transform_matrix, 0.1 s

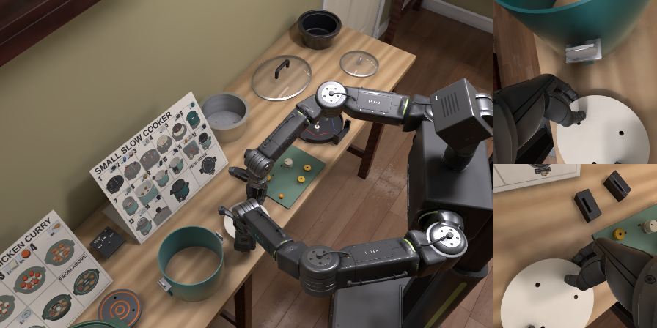R 590 -4 25, 7 60 -80, 0 -80 -60, 10, tips 13 25 104, 18 50 106, 3 46 105, -11 48 102, -24 48 93. L 590 120 25, 7 -60 -79, 0 -80 61, 12, tips 13 -24 104, 18 -53 105, 3 -45 106, -10 -51 102, -24 -46 93. Base. Camera 430 849 1399, 12 -59 -80, -98 -19 0
right matrix: 0.998 0.001 0.069 0.590 -0.041 -0.799 0.600 -0.004 0.056 -0.602 -0.797 0.025; gripper: 0.010; thumb: 0.013 0.025 0.104; index: 0.018 0.050 0.106; middle: 0.003 0.046 0.105; ring: -0.011 0.048 0.102; little: -0.024 0.048 0.093
left matrix: 0.998 0.000 0.066 0.590 0.040 -0.796 -0.604 0.120 0.052 0.606 -0.794 0.025; gripper: 0.012; thumb: 0.013 -0.024 0.104; index: 0.018 -0.053 0.105; middle: 0.003 -0.045 0.106; ring: -0.010 -0.051 0.102; little: -0.024 -0.046 0.093
base: 0.000 0.000 0.000

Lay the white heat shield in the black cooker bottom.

right matrix: 0.998 -0.001 0.070 0.590 -0.043 -0.799 0.600 -0.004 0.055 -0.601 -0.797 0.025; gripper: 0.000; thumb: 0.014 0.041 0.099; index: 0.018 0.043 0.103; middle: 0.003 0.043 0.104; ring: -0.011 0.046 0.102; little: -0.023 0.045 0.092
left matrix: 0.998 0.002 0.068 0.590 0.043 -0.796 -0.604 0.119 0.053 0.605 -0.794 0.025; gripper: 0.000; thumb: 0.014 -0.039 0.100; index: 0.018 -0.046 0.104; middle: 0.004 -0.044 0.104; ring: -0.010 -0.050 0.103; little: -0.023 -0.045 0.092
